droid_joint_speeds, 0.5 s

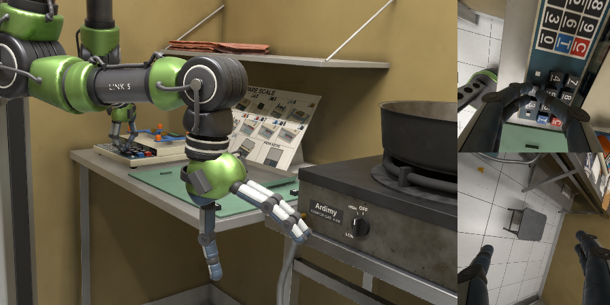R joints 35 -21 117 0 -100 0, 334 -397 150, 48 -34 -81, 66 -47 59, 126, tips 0 -75 146, 12 74 147, -12 74 147. L joints 92 5 78 36 -63 115, 112 679 65, 0 0 -100, 79 62 0, 5, tips 0 11 144, 12 -10 146, -12 -11 146. Torso joints 844. Base. Camera 185 -1007 423, 17 96 -21, 99 -16 5

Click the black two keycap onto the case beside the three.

[-0.01, 0.00, 0.01, 0.00, 0.00, 0.01, 0.00, 0.000, 0.000, 0.000, 0.000, 0.000, 0.000, 0.000, 0.000, 0.000, -0.01, 0.02, -0.06, 0.01, 0.03, -0.02, 1.00, 0.000, 0.000, 0.000, 0.000, 0.000, 0.000, 0.000, 0.000, 0.000, 0.000, 0.000, 0.000, 0.000]
